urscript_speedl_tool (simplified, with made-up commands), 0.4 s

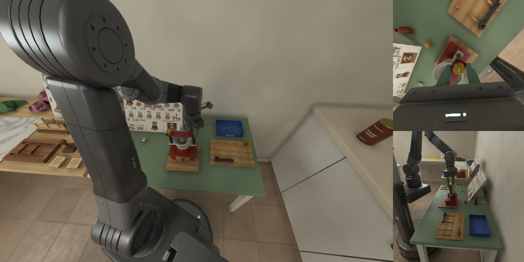R -15 534 432, 0 100 0, 56 0 -83, 37. Base. Head -61 50. Camera 776, 0 77 64, 100 0 0

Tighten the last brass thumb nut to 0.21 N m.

speedl(in_tool([0.000, 0.001, 0.002, -0.01, -0.01, -0.02]), a=5)
rq_move(255)
set_base([0.000, 0.000, 0.000])
set_head([0.00, 0.00])
